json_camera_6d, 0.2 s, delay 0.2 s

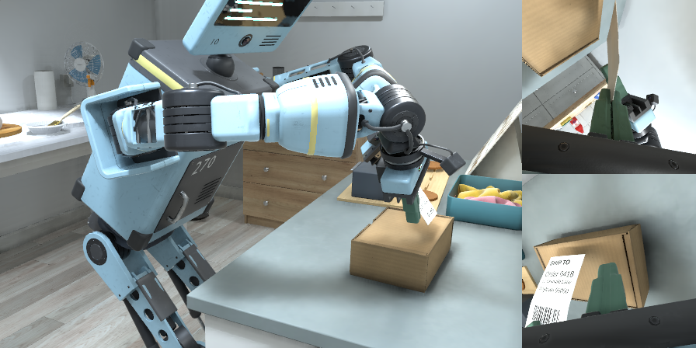R 265 71 904, 28 79 55, -46 61 -64, 0. L 266 -7 1003, 3 63 -78, 55 -65 -51, 0. Base. Camera 447, 1 -96 -27
{"right": {"position": [0.265, 0.071, 0.904], "rotation": [0.842, 0.074, -0.535, -0.461, 0.613, -0.642], "gripper": 0.000}, "left": {"position": [0.266, -0.007, 1.003], "rotation": [0.831, 0.415, 0.369, 0.555, -0.655, -0.513], "gripper": 0.000}, "base": [0.000, 0.000, 0.000]}

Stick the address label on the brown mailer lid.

{"right": {"position": [0.265, 0.071, 0.904], "rotation": [0.842, 0.074, -0.535, -0.461, 0.613, -0.642], "gripper": 0.004}, "left": {"position": [0.268, -0.001, 0.999], "rotation": [0.829, 0.417, 0.371, 0.558, -0.651, -0.514], "gripper": 0.000}, "base": [0.000, 0.000, 0.000]}
